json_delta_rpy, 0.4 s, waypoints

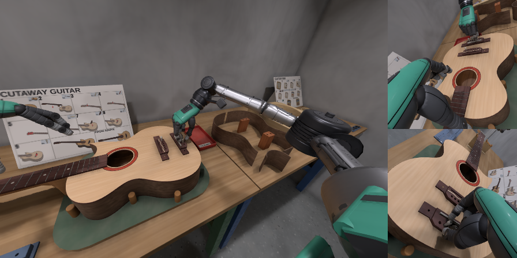R 528 -209 994, 0 3 -100, -3 100 3, 7, tips 15 31 124, 15 63 125, 7 44 65, -10 42 59, -21 40 53. L 483 154 1102, -6 -27 -96, -53 82 -20, 96, tips 15 12 123, 21 -106 124, 4 -106 125, -13 -107 122, -28 -104 102. Base. Camera 144 -42 1305, 74 -41 -53, -45 -89 6

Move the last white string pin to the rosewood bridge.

{"right": {"position": {"x": 0.3, "y": 0.0, "z": 7.6}, "grip": 0.09, "thumb": {"thumb_x": 0.1, "thumb_y": -1.3, "thumb_z": 0.0}, "index": {"index_x": -0.3, "index_y": 1.3, "index_z": -0.1}, "middle": {"middle_x": 0.1, "middle_y": -0.9, "middle_z": 6.9}, "ring": {"ring_x": 0.0, "ring_y": -1.3, "ring_z": 5.9}, "little": {"little_x": 0.6, "little_y": -0.9, "little_z": 5.1}}, "left": {"position": {"x": -0.3, "y": 0.1, "z": 0.1}, "rotation": {"roll": 0.0, "pitch": 0.2, "yaw": 0.5}}}
